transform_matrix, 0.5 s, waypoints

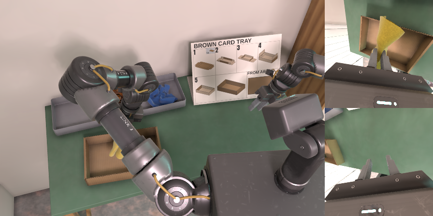R 547 -121 146, 0 43 -90, 29 -86 -41, 41. L 445 440 201, -5 37 -93, 12 -92 -38, 11. Base. Camera -242 295 1203, 61 -2 -79, -6 -100 -2
right matrix: 0.956 0.292 -0.005 0.547 0.266 -0.864 0.428 -0.121 0.121 -0.411 -0.904 0.146; gripper: 0.041
left matrix: 0.992 0.116 -0.049 0.445 0.126 -0.919 0.373 0.440 -0.001 -0.377 -0.926 0.201; gripper: 0.011
base: 0.000 0.000 0.000

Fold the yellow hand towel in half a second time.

left matrix: 0.993 0.110 -0.047 0.428 0.120 -0.920 0.374 0.489 -0.002 -0.377 -0.926 0.190; gripper: 0.006
